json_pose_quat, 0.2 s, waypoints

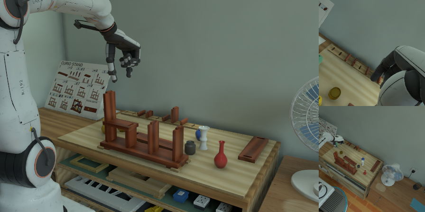R 588 126 278, 5 -1 -100, 100 0 5, 43, tips 21 22 177, 21 111 178, 9 62 105, -14 57 94, -30 55 85. Base. Camera -297 -606 475, 82 51 -28, 53 -85 0
{"arm": {"position": [0.588, 0.126, 0.278], "rotation": [0.019, 0.708, 0.706, 0.015], "gripper": 0.043, "thumb": [0.021, 0.022, 0.177], "index": [0.021, 0.111, 0.178], "middle": [0.009, 0.062, 0.105], "ring": [-0.014, 0.057, 0.094], "little": [-0.030, 0.055, 0.085]}, "base": [0.000, 0.000, 0.000]}

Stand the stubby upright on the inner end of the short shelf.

{"arm": {"position": [0.629, 0.133, 0.267], "rotation": [0.023, 0.708, 0.705, 0.021], "gripper": 0.044, "little": [-0.030, 0.055, 0.084]}}
